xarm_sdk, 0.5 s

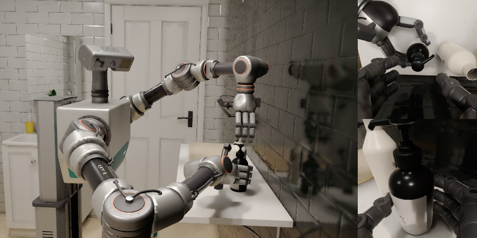R 574 -100 1079, 65 73 -23, 75 -67 0, 51, tips 0 -40 144, 23 28 146, 0 29 147, -23 28 147. L 577 -93 1212, 0 0 -100, 4 100 0, 56, tips 0 38 145, 23 -36 146, 0 -36 146, -23 -36 146. Base. Camera 381 -1129 1419, -3 99 -15, 100 3 3
right.set_servo_cartesian([574.5, -99.8, 1078.9, 178.8, -76.9, 49.4])
right.set_gripper_position(346)
right.move_thumb(0.0, -40.4, 144.5)
right.move_index(23.0, 27.7, 146.5)
right.move_middle(0.0, 28.6, 146.5)
right.move_ring(-23.0, 27.9, 146.5)
left.set_servo_cartesian([577.4, -93.1, 1211.5, 180.0, 0.0, 177.6])
left.set_gripper_position(381)
left.move_thumb(0.0, 38.4, 144.9)
left.move_index(23.0, -35.8, 146.5)
left.move_middle(0.0, -35.8, 146.5)
left.move_ring(-23.0, -35.8, 146.5)
base.move(0.0, 0.0, 0.0)

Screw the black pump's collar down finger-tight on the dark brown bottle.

right.set_servo_cartesian([574.8, -99.9, 1077.4, 179.1, -76.9, 49.0])
right.set_gripper_position(246)
right.move_thumb(0.0, -5.3, 133.8)
right.move_index(23.0, 7.7, 140.5)
right.move_middle(0.0, 7.6, 140.5)
right.move_ring(-23.0, 7.9, 140.6)
left.set_servo_cartesian([575.4, -92.8, 1186.7, 180.0, 0.0, 177.6])
left.set_gripper_position(382)
left.move_thumb(0.0, 38.0, 144.9)
left.move_index(23.0, -36.1, 146.9)
left.move_middle(0.0, -36.1, 146.9)
left.move_ring(-23.0, -36.1, 146.9)
base.move(0.0, 0.1, 0.0)
